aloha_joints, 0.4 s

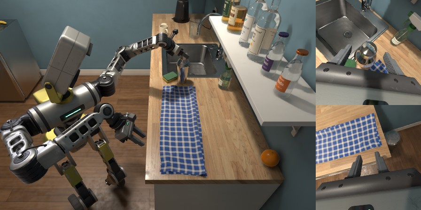R joints 107 7 -84 102 -107 72 60, 423 139 1072, 50 43 -75, 65 -76 0, 35. L joints 87 127 -58 103 58 -88 -131, 140 734 1136, 13 75 -65, 99 -17 0, 85. Torso joints 357. Camera 859 -202 1775, -52 52 -68, 71 71 0
[1.517, 2.219, -1.007, 1.804, 1.019, -1.538, -2.286, 0.78, 1.868, 0.118, -1.460, 1.776, -1.861, 1.257, 1.053, 0.31, 0.357]

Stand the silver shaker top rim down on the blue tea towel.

[1.529, 2.208, -1.129, 1.727, 0.982, -1.403, -2.284, 0.41, 1.868, 0.118, -1.459, 1.776, -1.861, 1.257, 1.053, 0.31, 0.357]
